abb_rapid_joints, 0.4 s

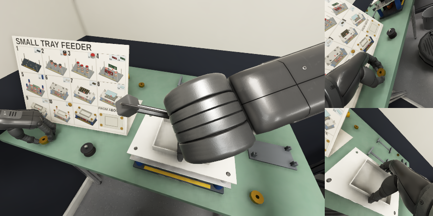R joints 132 23 -92 133 87 -98 122, 368 -51 120, -1 0 -100, 97 -25 -1, 96, tips 15 -10 124, 21 102 125, 4 101 125, -12 101 122, -27 97 106. L joints 81 92 -69 103 120 -67 -54, 416 413 18, 0 0 -100, -50 87 1, 20, tips 15 -27 124, 24 -63 126, 6 -61 125, -10 -43 56, -22 -42 51. Torso joints 163. Base. Head 1 35. Camera 178 3 422, 69 1 -72, 1 -100 0
T_ROB_R: MoveAbsJ [131.7,22.8,-92.4,132.8,86.8,-98.1,122.0], vmax, fine, tool0;
T_ROB_R: g_MoveTo 96.0;
T_ROB_R: Set_thumb [14.9,-10.4,123.6];
T_ROB_R: Set_index [20.8,102.1,125.2];
T_ROB_R: Set_middle [4.2,101.2,125.3];
T_ROB_R: Set_ring [-12.0,101.3,121.8];
T_ROB_R: Set_little [-27.5,96.9,105.9];
T_ROB_L: MoveAbsJ [80.7,91.6,-69.4,103.3,119.5,-66.6,-54.3], vmax, fine, tool0;
T_ROB_L: g_MoveTo 19.6;
T_ROB_L: Set_thumb [14.7,-27.0,124.4];
T_ROB_L: Set_index [23.9,-62.6,126.4];
T_ROB_L: Set_middle [6.1,-60.7,125.1];
T_ROB_L: Set_ring [-10.0,-42.9,55.8];
T_ROB_L: Set_little [-21.8,-41.9,51.2];
Set_torso [162.8];
Set_base [0.0,0.0,0.0];
Set_head [0.7,34.9];

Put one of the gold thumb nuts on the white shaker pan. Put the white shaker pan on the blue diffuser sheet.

T_ROB_R: MoveAbsJ [130.9,22.2,-94.9,133.9,84.6,-96.8,124.0], vmax, fine, tool0;
T_ROB_R: g_MoveTo 81.8;
T_ROB_R: Set_thumb [14.9,14.8,127.7];
T_ROB_R: Set_index [21.0,87.0,127.3];
T_ROB_R: Set_middle [4.2,94.7,125.9];
T_ROB_R: Set_ring [-12.3,97.2,122.2];
T_ROB_R: Set_little [-27.4,96.7,105.9];
T_ROB_L: MoveAbsJ [80.7,91.6,-69.5,103.4,119.5,-66.4,-54.4], vmax, fine, tool0;
T_ROB_L: g_MoveTo 4.7;
T_ROB_L: Set_thumb [18.7,-52.9,115.4];
T_ROB_L: Set_index [21.1,-46.2,120.4];
T_ROB_L: Set_middle [5.7,-51.6,121.1];
T_ROB_L: Set_ring [-10.1,-42.8,55.6];
T_ROB_L: Set_little [-21.1,-41.1,51.8];
Set_base [-0.1,0.1,0.0];
